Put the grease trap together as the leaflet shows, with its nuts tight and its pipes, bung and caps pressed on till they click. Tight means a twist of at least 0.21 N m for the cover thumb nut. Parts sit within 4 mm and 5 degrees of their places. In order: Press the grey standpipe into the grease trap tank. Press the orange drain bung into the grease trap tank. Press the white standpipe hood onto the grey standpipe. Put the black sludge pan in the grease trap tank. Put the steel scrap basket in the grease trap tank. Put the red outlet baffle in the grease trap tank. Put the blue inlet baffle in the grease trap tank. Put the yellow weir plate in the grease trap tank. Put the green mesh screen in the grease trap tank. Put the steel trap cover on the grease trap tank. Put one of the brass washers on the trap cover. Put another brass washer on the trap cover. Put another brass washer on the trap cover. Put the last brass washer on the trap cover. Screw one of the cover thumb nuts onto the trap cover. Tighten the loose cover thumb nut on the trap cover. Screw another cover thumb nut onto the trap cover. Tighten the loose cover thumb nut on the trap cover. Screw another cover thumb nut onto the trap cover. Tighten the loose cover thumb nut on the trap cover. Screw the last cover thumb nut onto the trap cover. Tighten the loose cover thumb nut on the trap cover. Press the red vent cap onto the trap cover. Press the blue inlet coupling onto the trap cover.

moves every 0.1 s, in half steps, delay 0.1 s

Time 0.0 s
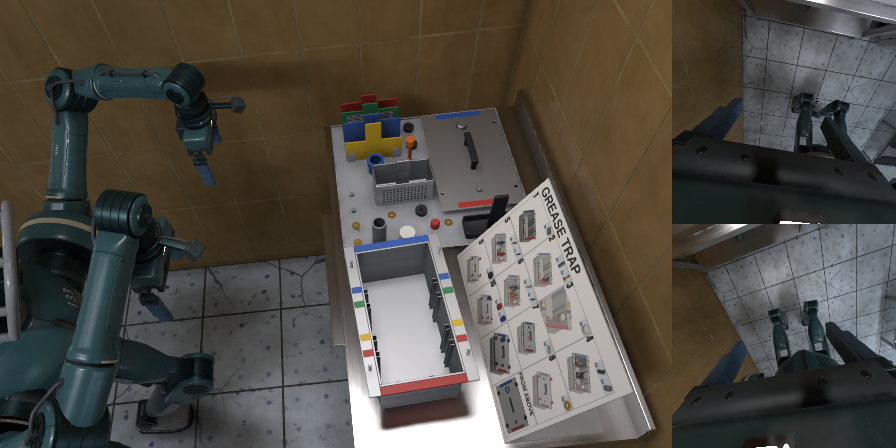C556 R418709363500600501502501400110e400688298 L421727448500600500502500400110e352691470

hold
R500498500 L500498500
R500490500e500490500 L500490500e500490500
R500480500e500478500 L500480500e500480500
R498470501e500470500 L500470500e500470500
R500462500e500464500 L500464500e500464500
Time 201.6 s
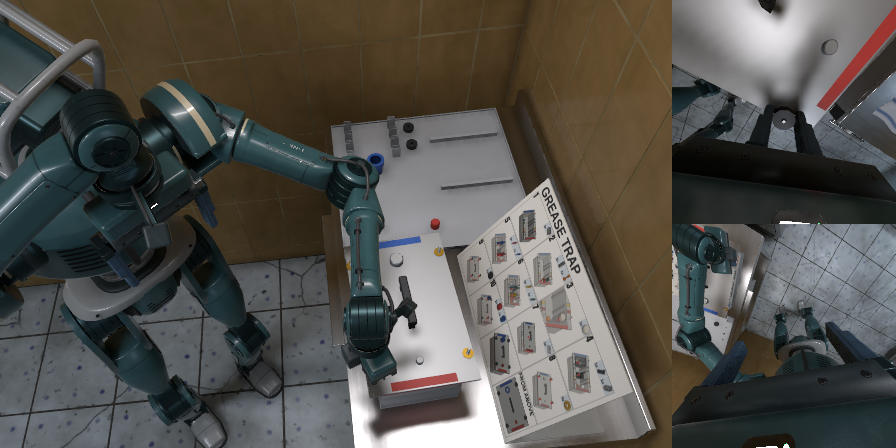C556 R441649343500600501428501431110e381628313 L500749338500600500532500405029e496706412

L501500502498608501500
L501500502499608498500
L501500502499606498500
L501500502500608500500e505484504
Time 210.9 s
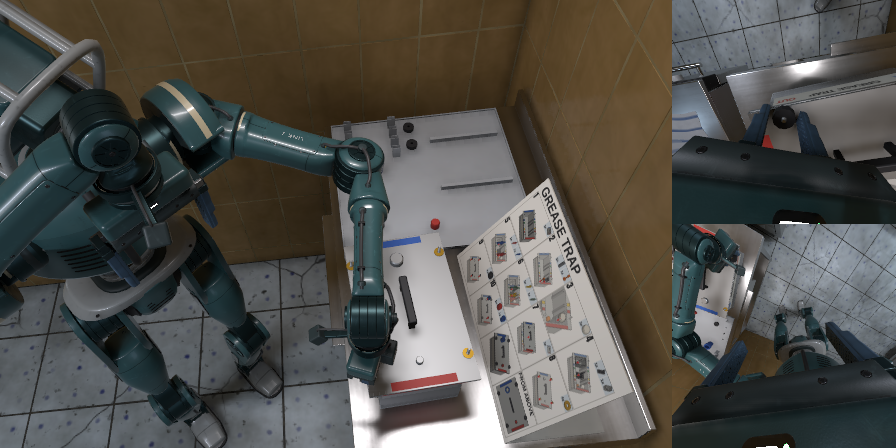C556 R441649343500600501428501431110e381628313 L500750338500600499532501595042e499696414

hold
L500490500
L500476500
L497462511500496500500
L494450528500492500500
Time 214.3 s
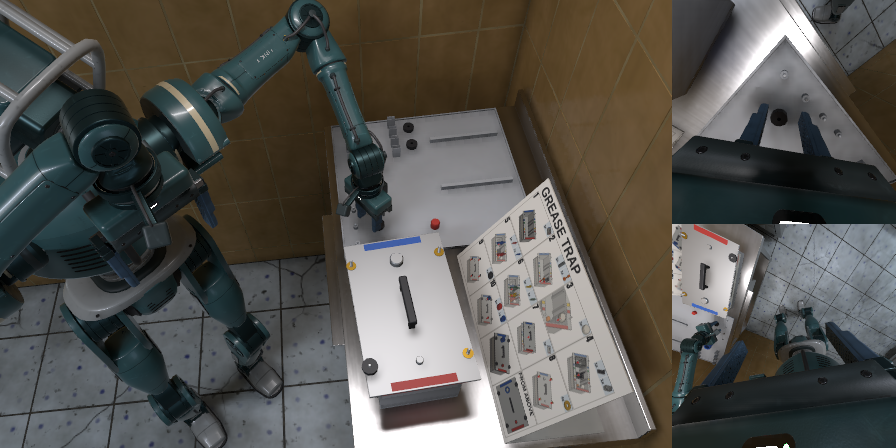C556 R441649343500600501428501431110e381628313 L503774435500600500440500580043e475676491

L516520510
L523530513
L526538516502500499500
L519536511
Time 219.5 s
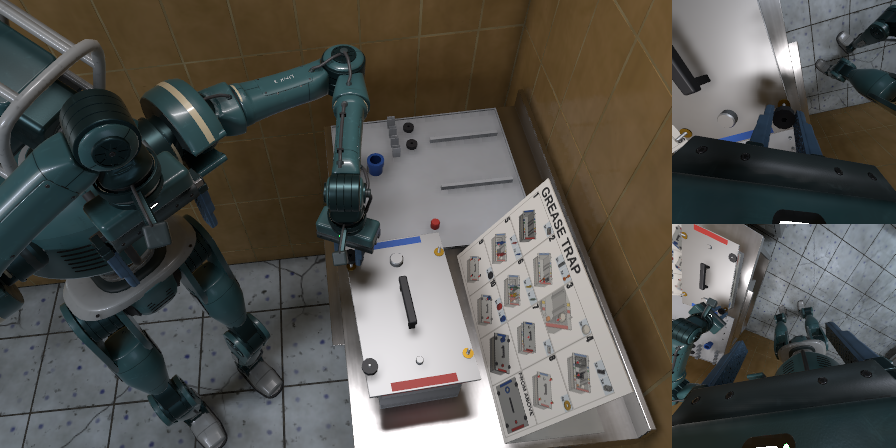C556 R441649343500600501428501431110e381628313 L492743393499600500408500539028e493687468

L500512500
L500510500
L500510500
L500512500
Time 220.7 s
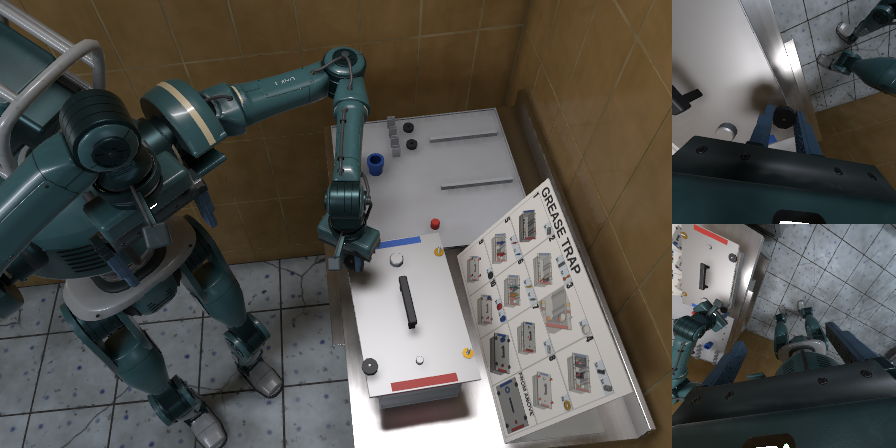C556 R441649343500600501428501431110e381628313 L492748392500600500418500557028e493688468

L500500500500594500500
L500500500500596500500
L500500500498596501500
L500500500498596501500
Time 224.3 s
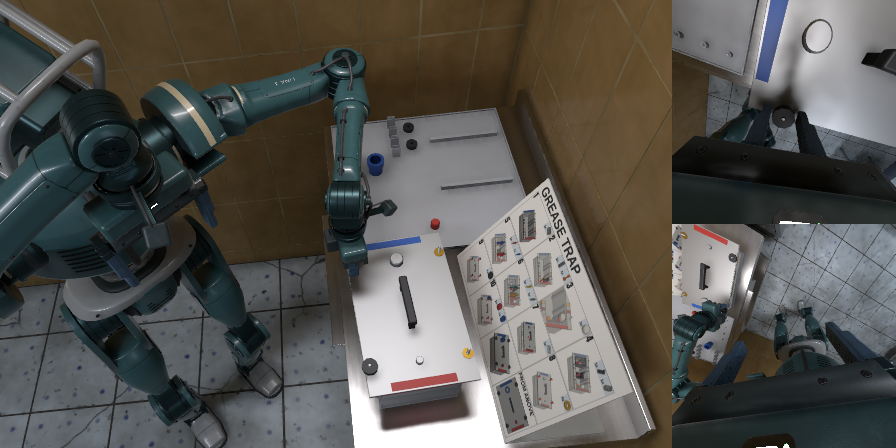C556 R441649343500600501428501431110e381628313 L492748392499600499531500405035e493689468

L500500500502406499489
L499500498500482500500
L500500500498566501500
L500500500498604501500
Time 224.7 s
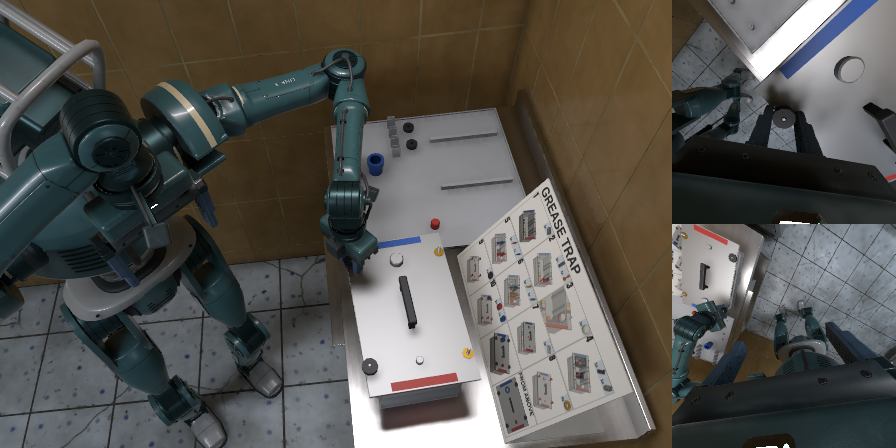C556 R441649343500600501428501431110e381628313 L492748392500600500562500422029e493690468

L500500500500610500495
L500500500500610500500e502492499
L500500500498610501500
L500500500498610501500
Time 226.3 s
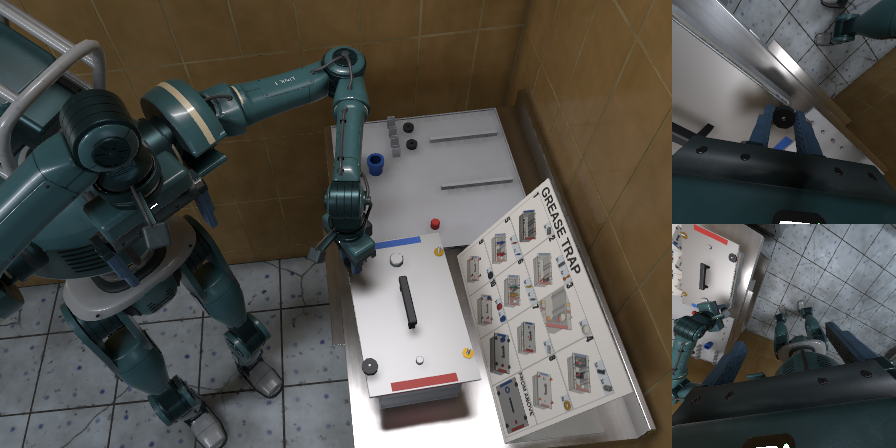C556 R441649343500600501428501431110e381628313 L493748392500600500445500583029e493688468

L500500500500610500500
L500500500500612500500
L500500500500610500500
L500502500498610501500
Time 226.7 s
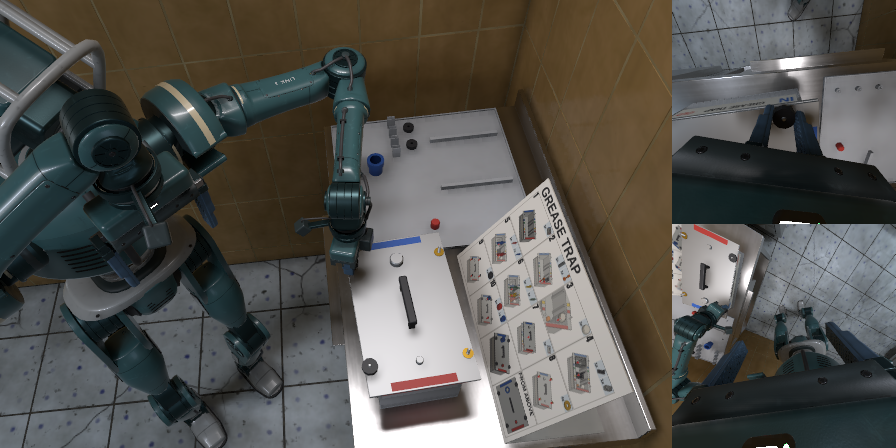C556 R441649343500600501428501431110e381628313 L493748392500600500535500594029e493689468

L500502500498608501500e500492500
L500500500498610501500
L500500500498602501500
L500500500500562500500
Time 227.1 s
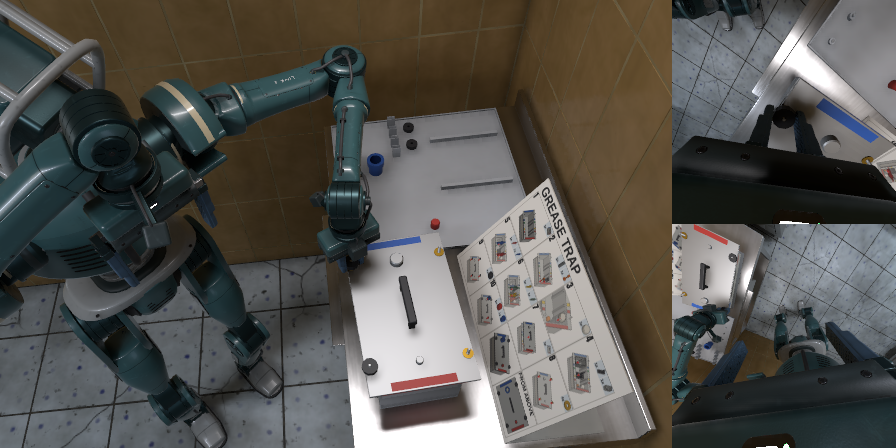C556 R441649343500600501428501431110e381628313 L493748392500600500593500538029e493688468

L500500500500522500500
hold
hold
L500500500500454500515
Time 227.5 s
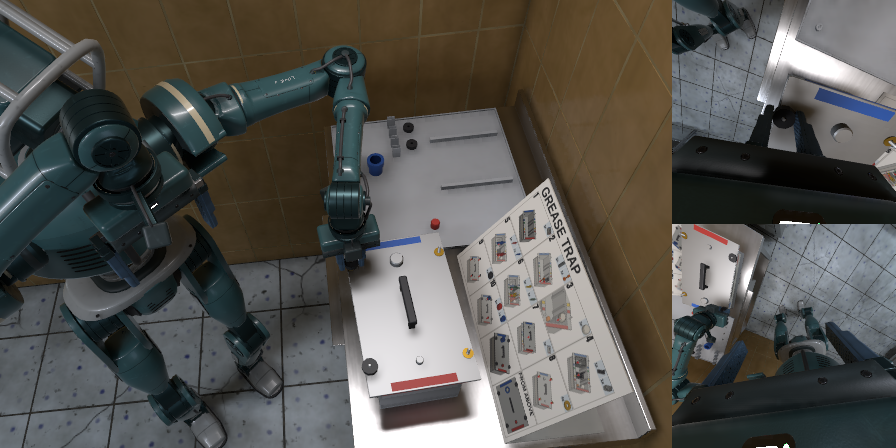C556 R441649343500600501428501431110e381628313 L493748392500600500598500520029e493688468

L500500500500408500506
L500500500500392500500
L500500500500390500500
L500500500500392500500
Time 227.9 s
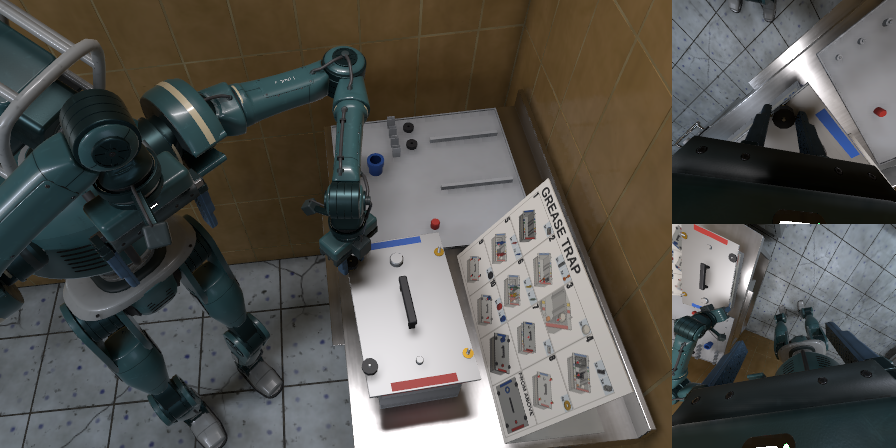C556 R441649343500600501428501431110e381628313 L493748392500600500565500576035e493688468

L500500500500390500500
L500500500502390499500
L500500500503390501500e503498496
L500500500501390502500
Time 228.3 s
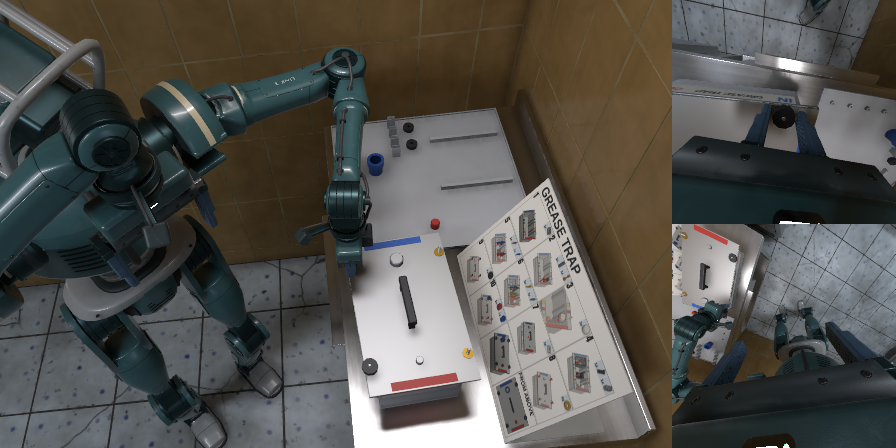C556 R441649343500600501428501431110e381628313 L492748392500600500489500599035e493689468

L500500500500388500500
L498502501502388499500
L500500500502392499500
L500500500500392500500
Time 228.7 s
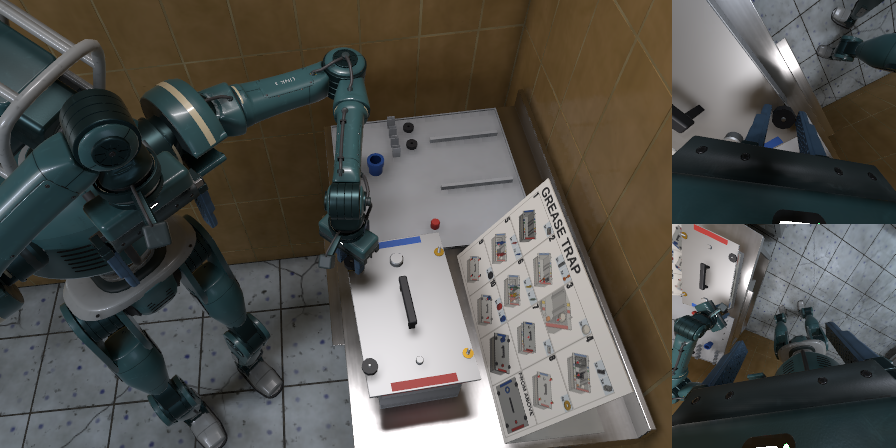C556 R441649343500600501428501431110e381628313 L492749392500600500418499558035e493689468

L500500500500390500500
L500500500500390500500e500496500
L500500500500390500500
L500500500500390500500
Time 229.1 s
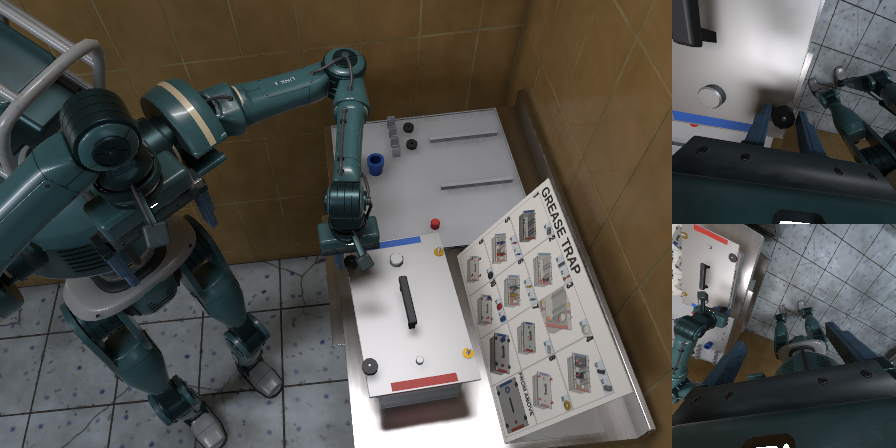C556 R441649343500600501428501431110e381628313 L492748392499600500402499479035e493689468

L500500500502390499500
L500500500502390499500
L500500500500390500500
L500500500500390500500
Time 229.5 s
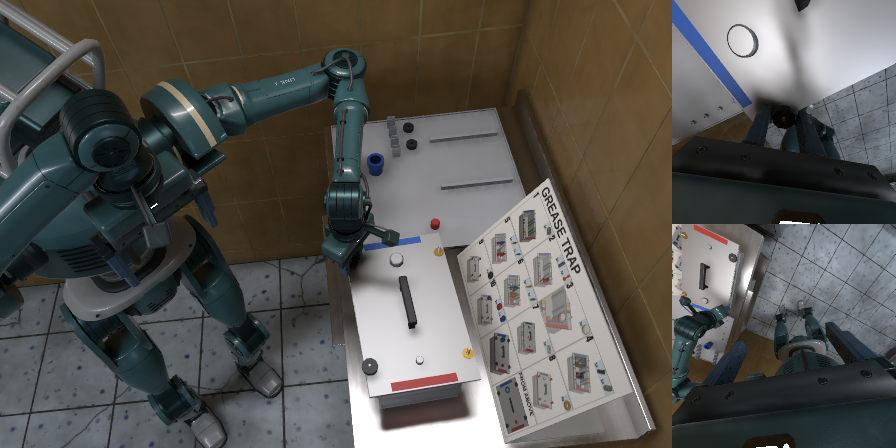C556 R441649343500600501428501431110e381628313 L492748392500600500451500413035e493689468

L500500500500392500500
L500500500500392500500e501494497
L500500500500406500489
L500500500500482500500
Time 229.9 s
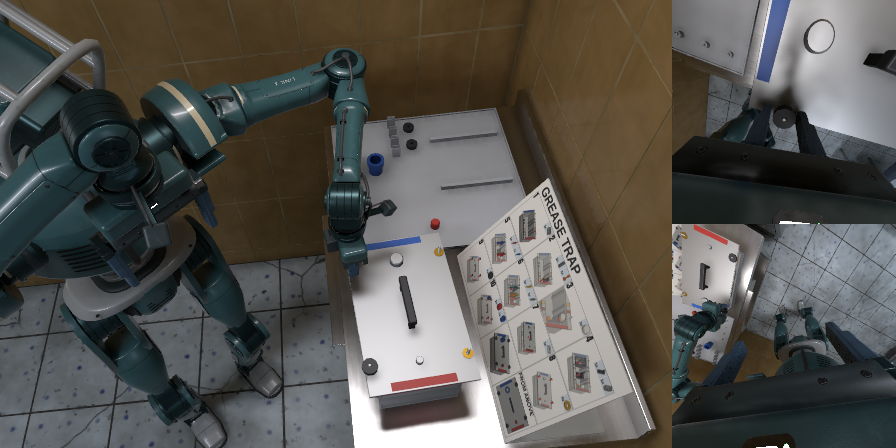C556 R441649343500600501428501431110e381628313 L492749392500600500529500404035e493689468

L500500500500564500500
L500500500500604500500
L500500500498610501500
L500500500498610501500
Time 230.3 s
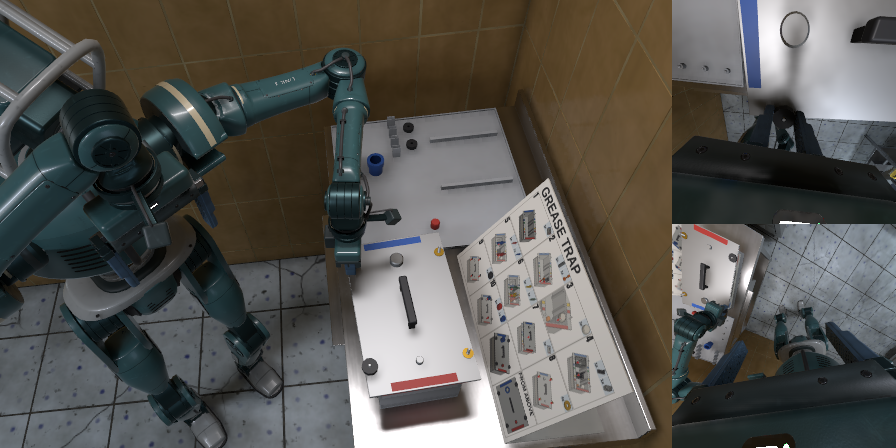C556 R441649343500600501428501431110e381628313 L492748392500600500484500401029e493689468

L500500500500610500500
L500500500500610500500
L500500500498608501500
L500500500500608500500e502492499
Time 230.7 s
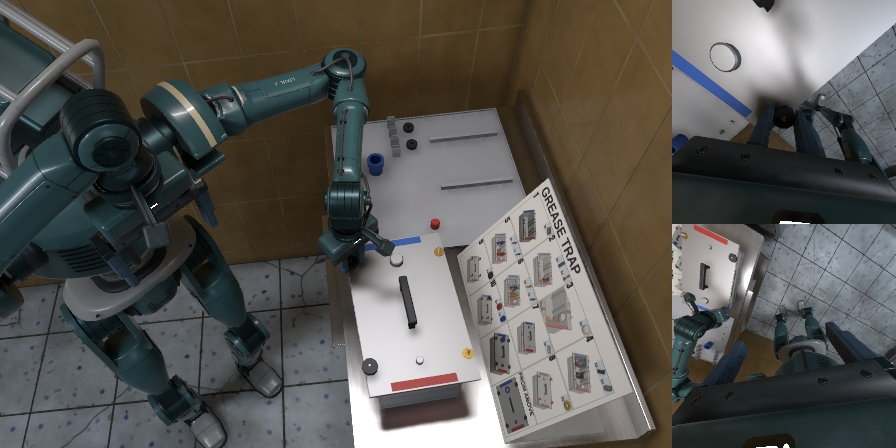C556 R441649343500600501428501431110e381628313 L492748392500600500416500445029e493689468

L500500500500610500500
L500500500500612500500
L500500500500610500500
L500500500498610501500
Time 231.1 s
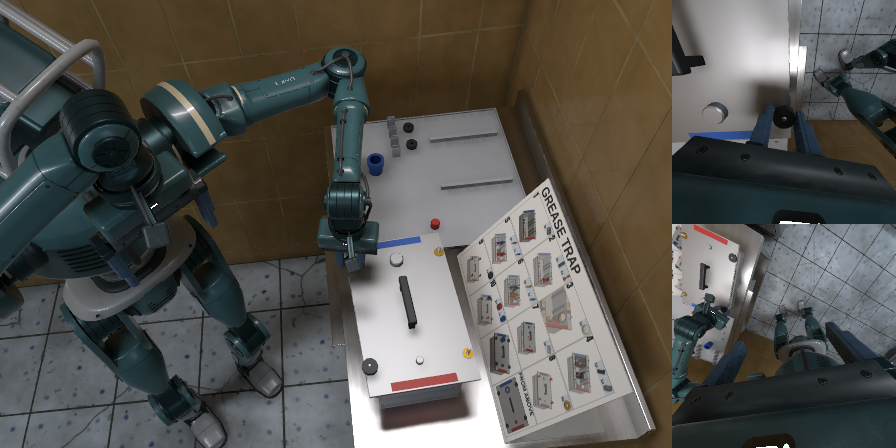C556 R441649343500600501428501431110e381628313 L493749392500600500403500525029e493688468

L500500500498610501500
L500500500500610500500
L500500500500608500500
L500500500500608500500
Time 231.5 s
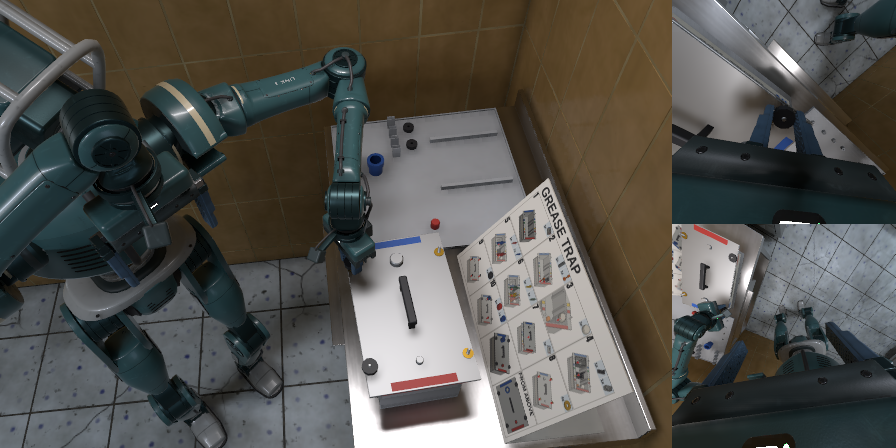C556 R441649343500600501428501431110e381628313 L493749392500600500454500589029e493689468

L500500500500610500500
L500500500498612501500e500494500
L500500500498610501500
L500500500498608501500
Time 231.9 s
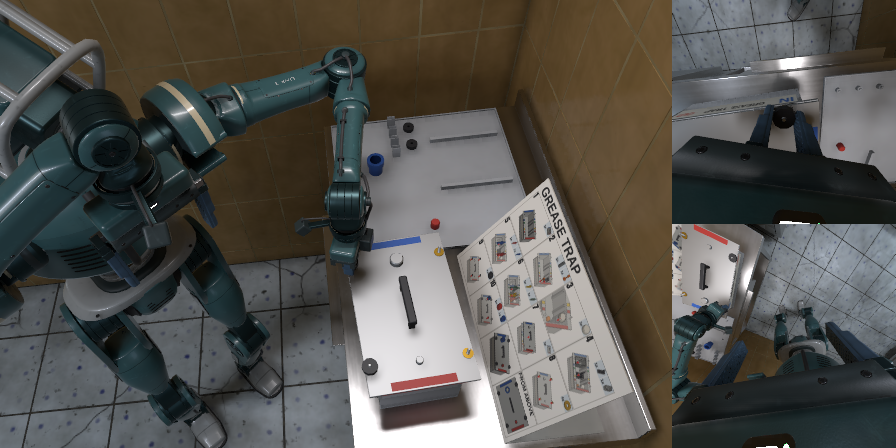C556 R441649343500600501428501431110e381628313 L493749392500600500535500594029e493688468

L500500500498610501500
L500500500498610501500
L500500500498600501500
L500500500500562500500
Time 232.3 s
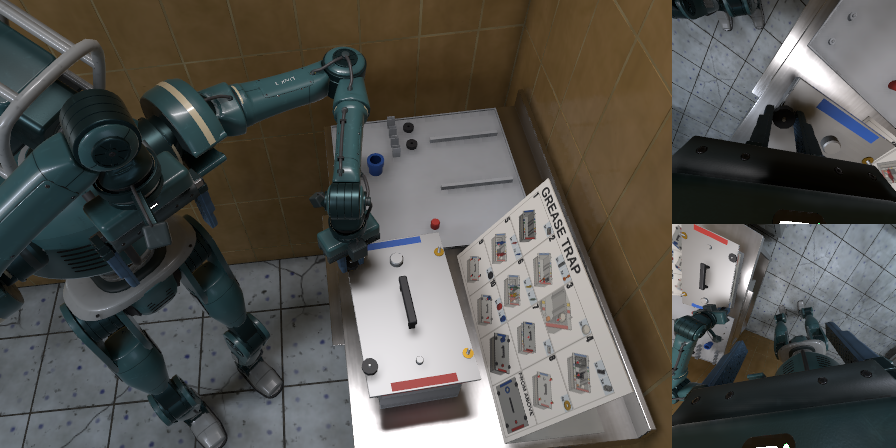C556 R441649343500600501428501431110e381628313 L493749392500600500593500538029e493688468

L500500500500522500500
hold
hold
L500500500500454500515
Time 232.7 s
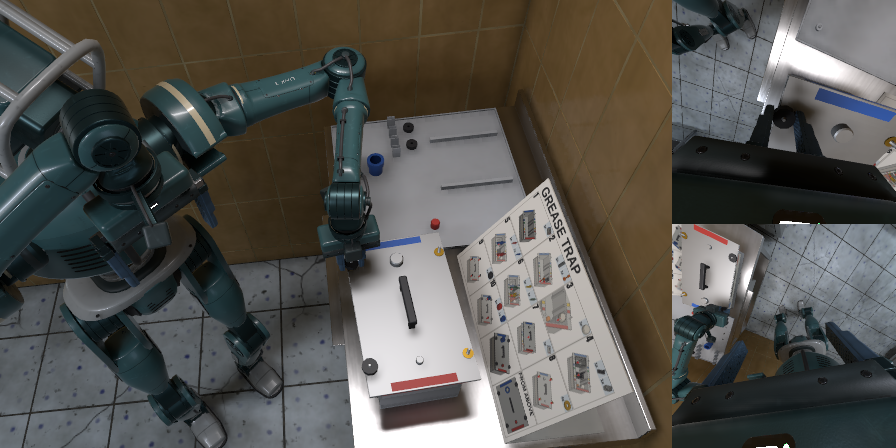C556 R441649343500600501428501431110e381628313 L493749392500600500598500520029e493688468

L500500500500408500506e501492502
L500500500500392500500
L500500500500392500500
L498500501500390500500
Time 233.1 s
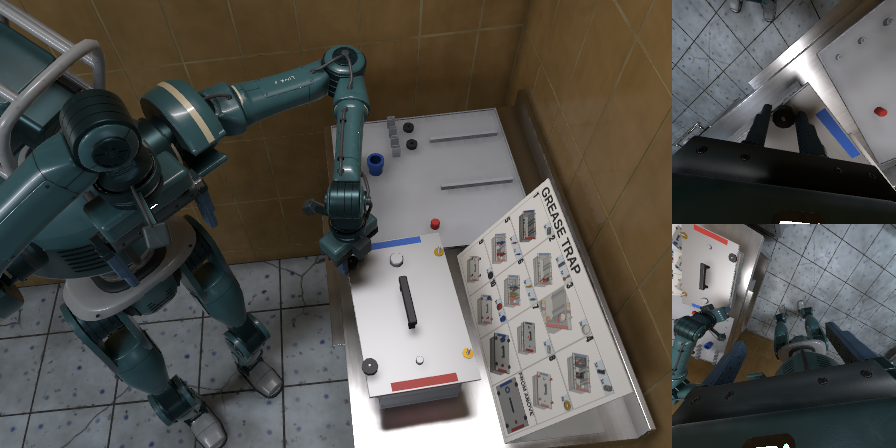C556 R441649343500600501428501431110e381628313 L493749392500600500566500575035e493688468

L500500500502388499500
L500500500502390499500
L499500498500392500500
L500500500500390500500
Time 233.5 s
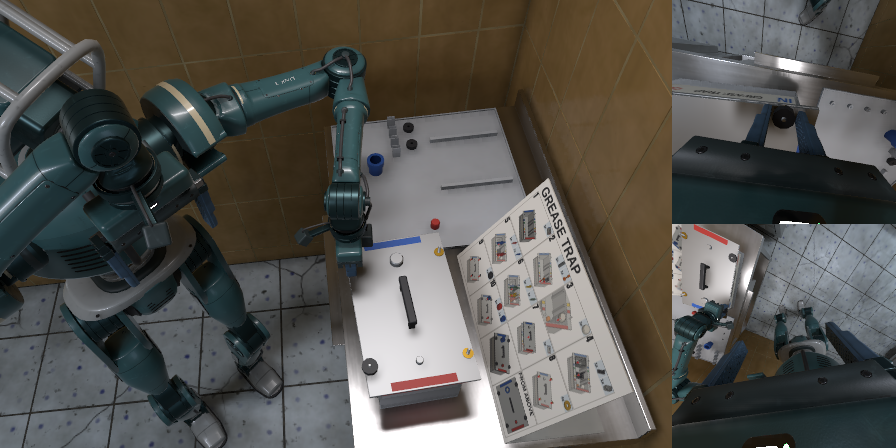C556 R441649343500600501428501431110e381628313 L492749392500600500499500600035e493688468

L500500500500390500500
L500500500500390500500
L500500500501390502500
L500500500501392502500e501498497
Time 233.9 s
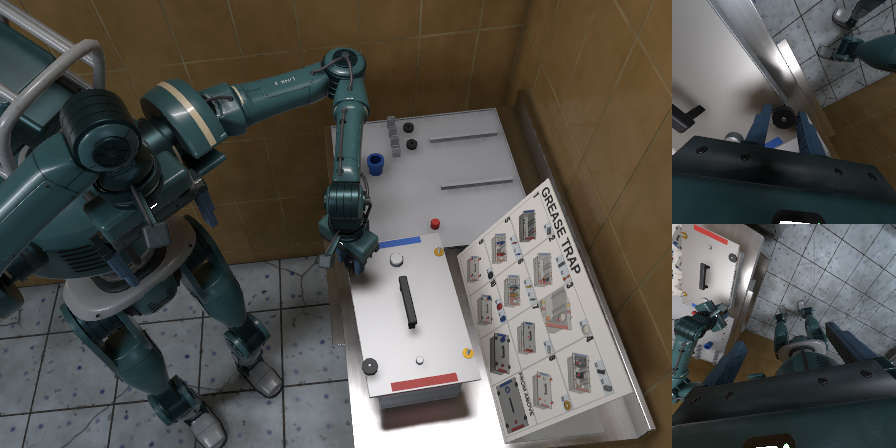C556 R441649343500600501428501431110e381628313 L492749392500600500418500557035e493689468

L500500500502392499500
L500500500502392499500
L500500500500390500500
L500500500500390500500
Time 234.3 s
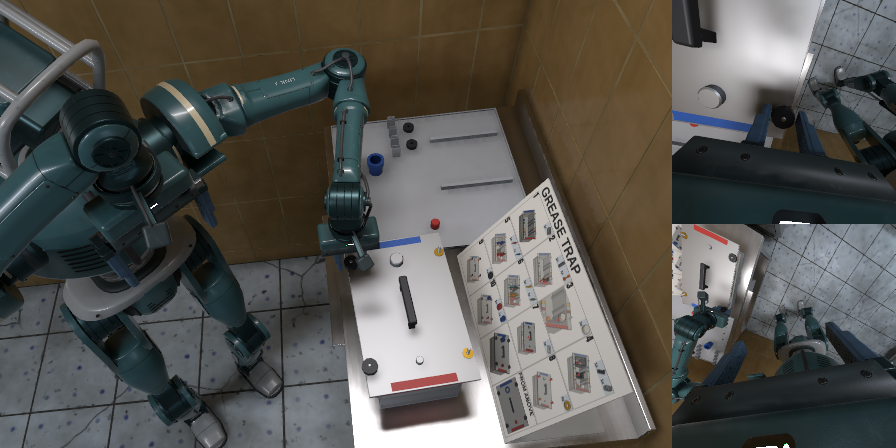C556 R441649343500600501428501431110e381628313 L492749392500600500402500478035e493689468

L500500500500390500500
L500500500500390500500e500496500
L500500500500390500500
L500500500500392500500
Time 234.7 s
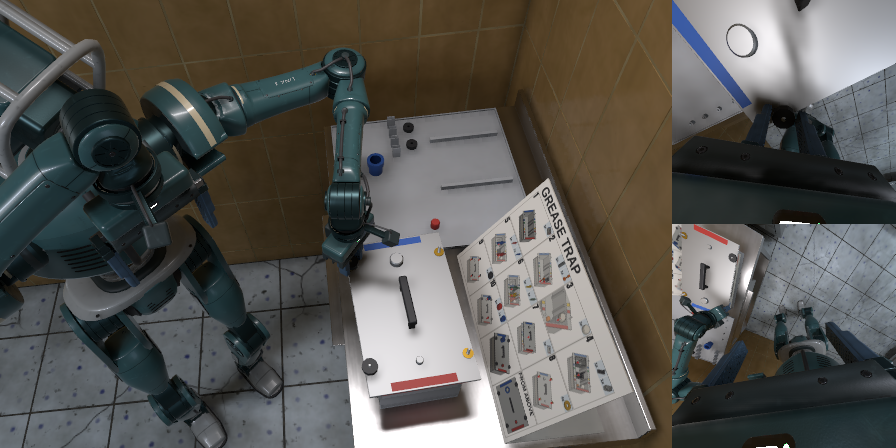C556 R441649343500600501428501431110e381628313 L492749392500600500451499413035e493689468

L500500500501390502500
L500500500500390500500
L500500500502406499489
L500500500500482500500
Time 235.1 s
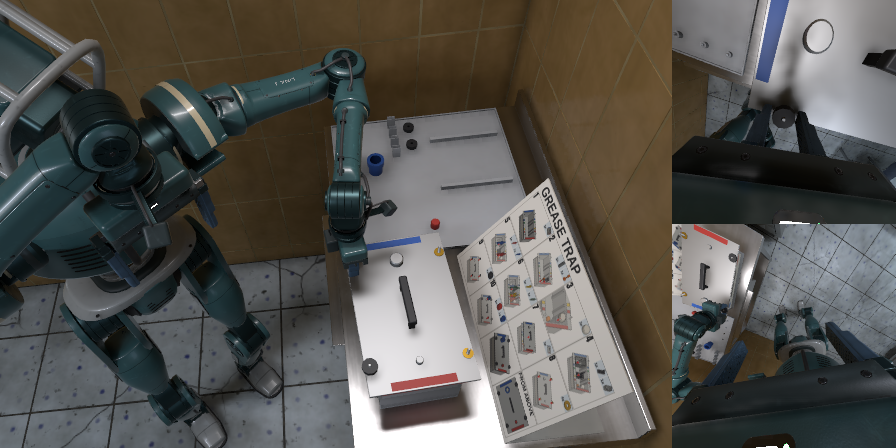C556 R441649343500600501428501431110e381628313 L492749392500600499529500404034e493689468

L500500500500566500500
L500500500500602500500e502494499
L500500500498610501500
L500500500498610501500
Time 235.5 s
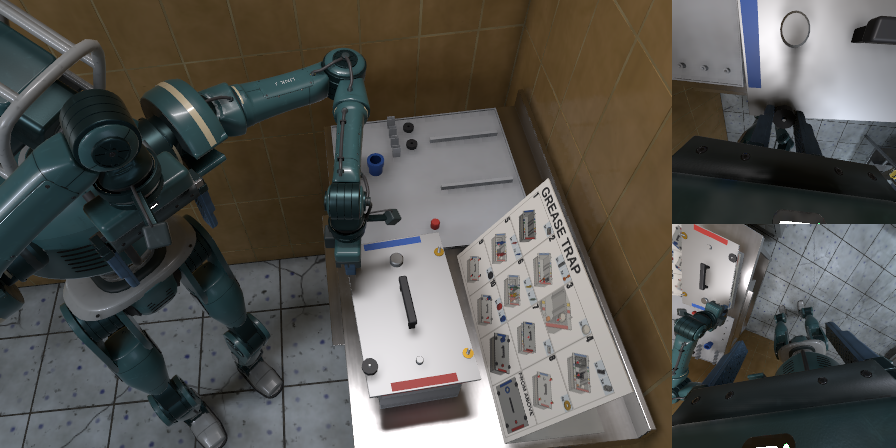C556 R441649343500600501428501431110e381628313 L492749392500600500484500401028e493689468

L500500500500610500500
L500500500500610500500
L500500500500610500500
L500500500500612500500
